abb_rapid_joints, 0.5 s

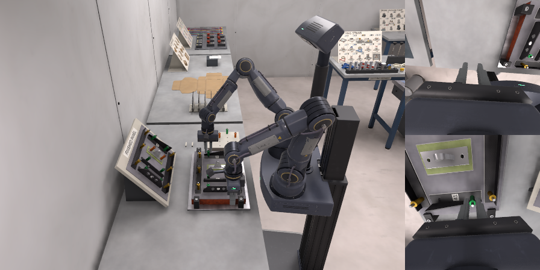R joints 6 43 22 102 -46 51 -53, 464 -139 948, 0 0 -100, 99 13 0, 15. L joints -14 -5 -33 121 -26 60 1, 299 356 1073, 0 0 -100, 13 -99 0, 22. Torso joints 590. Base. Camera 255 1279 1966, 14 -83 -54, -99 -15 -3
T_ROB_R: MoveAbsJ [6.3,42.8,21.5,102.2,-45.8,51.5,-53.1], vmax, fine, tool0;
T_ROB_R: g_MoveTo 14.7;
T_ROB_L: MoveAbsJ [-13.7,-5.1,-32.5,120.5,-25.5,59.6,0.7], vmax, fine, tool0;
T_ROB_L: g_MoveTo 22.4;
Set_torso [590.3];
Set_base [0.0,0.0,0.0];

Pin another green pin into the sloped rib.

T_ROB_R: MoveAbsJ [6.2,43.7,20.7,102.5,-46.6,50.1,-52.5], vmax, fine, tool0;
T_ROB_R: g_MoveTo 0.0;
T_ROB_L: MoveAbsJ [-13.8,-5.2,-32.4,120.3,-25.5,59.9,0.8], vmax, fine, tool0;
Set_torso [589.2];
Set_base [0.0,-0.1,0.0];
